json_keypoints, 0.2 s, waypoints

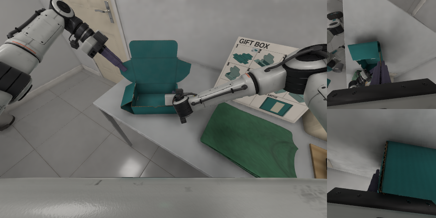R 587 -71 32, 82 0 -57, -2 100 -3, 16. L 618 194 174, -4 -61 -79, 100 1 -5, 2. Base. Head 0 54. Camera 141 0 492, 58 0 -81, 0 -100 0
{"right": {"points": [488.9, -71.2, 100.8, 587.5, -89.5, 32.4, 586.8, -53.1, 31.4]}, "left": {"points": [622.3, 267.4, 268.9, 628.6, 193.8, 173.7, 606.7, 193.6, 174.9]}, "base": [0.0, 0.0, 0.000], "head": [0.001, 0.948]}

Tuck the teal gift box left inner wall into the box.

{"right": {"points": [487.8, -71.3, 84.1, 587.6, -94.5, 17.5, 586.6, -48.1, 16.0]}, "left": {"points": [622.8, 267.6, 264.8, 626.7, 194.0, 169.6, 606.7, 193.9, 170.9]}, "base": [0.0, 0.1, 0.000], "head": [-0.001, 0.948]}
